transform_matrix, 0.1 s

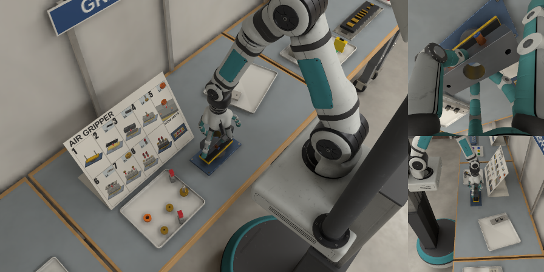R 437 34 120, 2 0 -100, 100 -2 2, 43, tips 0 -32 147, 98 -32 141, 18 22 146, -19 22 146, -89 -29 145. Base. Camera -55 656 1217, 38 -44 -81, -74 -67 1
matrix: 0.023 0.999 0.022 0.437 1.000 -0.023 -0.004 0.034 -0.004 0.022 -1.000 0.120; gripper: 0.043; thumb: 0.000 -0.032 0.147; index: 0.098 -0.032 0.141; middle: 0.018 0.022 0.146; ring: -0.019 0.022 0.146; little: -0.089 -0.029 0.145
base: 0.000 0.000 0.000

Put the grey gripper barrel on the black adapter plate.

matrix: 0.023 1.000 0.020 0.437 1.000 -0.022 -0.004 0.034 -0.004 0.020 -1.000 0.102; gripper: 0.028; thumb: 0.000 -0.004 0.132; index: 0.100 -0.032 0.139; middle: 0.019 0.002 0.138; ring: -0.019 0.004 0.140
